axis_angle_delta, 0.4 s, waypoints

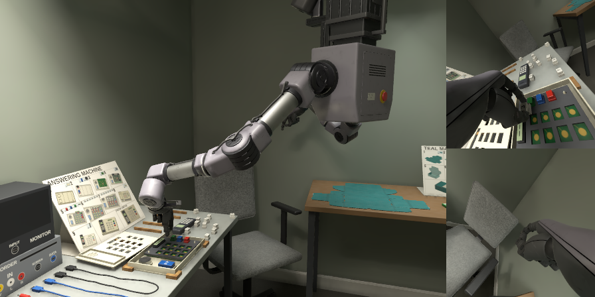R 592 -425 369, 0 0 -100, 100 0 0, 0, tips 33 78 94, 26 110 121, 5 40 64, -11 37 59, -27 36 54. L 396 552 71, 8 -12 -99, -73 67 -14, 5, tips 14 -33 125, 22 -62 126, 5 -44 66, -12 -41 59, -27 -38 54. Base. Camera -631 1177 543, 75 -65 -14, -66 -75 -1

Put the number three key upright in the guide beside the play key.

right position: 0.0 0.0 0.0; thumb: 0.0 0.0 0.0; index: 0.0 0.0 0.0; middle: 0.0 0.0 0.0; ring: 0.0 0.0 0.0; little: 0.0 0.0 0.0
left position: -0.2 0.8 -2.2; rotation: -0.62 -0.16 -0.77 1.0; gripper: 0.0; thumb: 0.1 -0.6 -0.1; index: -0.1 0.6 -0.2; middle: 0.0 0.0 0.0; ring: 0.0 0.0 0.0; little: 0.0 0.0 0.0
base: 0.0 0.0 0.0
